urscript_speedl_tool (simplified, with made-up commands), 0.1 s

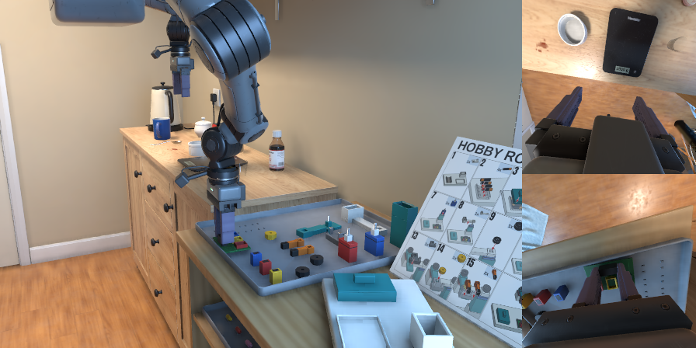R -82 404 985, 0 100 0, -37 0 93, 31. L -279 158 1689, 0 100 0, 42 0 -91, 94. Base. Camera 441, 0 26 97, 100 0 0

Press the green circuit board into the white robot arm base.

right: speedl(in_tool([-0.019, -0.095, -0.097, -0.01, 0.01, -0.63]), a=5)
right: rq_move(251)
left: speedl(in_tool([0.000, 0.000, 0.000, 0.00, 0.00, 0.00]), a=5)
left: rq_move(0)
set_base([0.000, 0.000, 0.00])
